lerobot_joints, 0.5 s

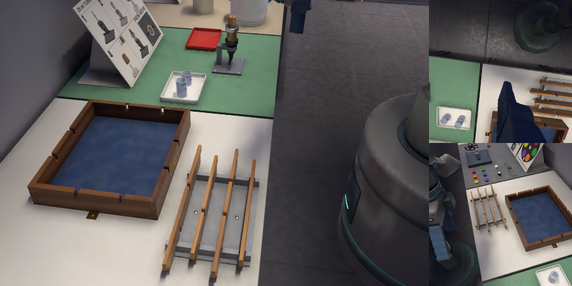R joints 46 22 119 0 39 -46, 347 -333 1178, 0 0 -100, 0 100 0, 90. Torso joints 403. Camera 242 648 1597, 23 -74 -63, -95 -31 1
{"j1.pos": 46.5, "j2.pos": 22.0, "j3.pos": 118.5, "j4.pos": 0.0, "j5.pos": 39.4, "j6.pos": -46.5, "grip.pos": 100, "t1.pos": 403.4}

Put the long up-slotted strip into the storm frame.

{"j1.pos": 46.5, "j2.pos": 22.4, "j3.pos": 118.6, "j4.pos": 0.0, "j5.pos": 39.0, "j6.pos": -46.5, "grip.pos": 100, "t1.pos": 353.7}
